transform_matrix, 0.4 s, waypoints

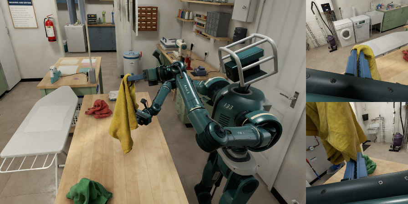R 588 -86 1169, 78 62 -4, 62 -78 1, 2. L 578 7 1464, 91 -34 -26, -41 -85 -33, 5. Base. Camera 636 864 1790, -16 -88 -46, -99 17 2
right matrix: 0.025 0.624 0.781 0.588 0.031 -0.781 0.623 -0.086 0.999 0.009 -0.039 1.169; gripper: 0.002
left matrix: 0.111 -0.410 0.905 0.578 -0.406 -0.850 -0.335 0.007 0.907 -0.330 -0.261 1.464; gripper: 0.005
base: 0.000 0.000 0.000

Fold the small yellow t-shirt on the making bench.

right matrix: 0.057 0.677 0.734 0.580 0.119 -0.735 0.668 -0.119 0.991 0.050 -0.122 1.187; gripper: 0.000
left matrix: 0.091 -0.506 0.857 0.571 -0.433 -0.796 -0.424 0.029 0.897 -0.333 -0.291 1.454; gripper: 0.000
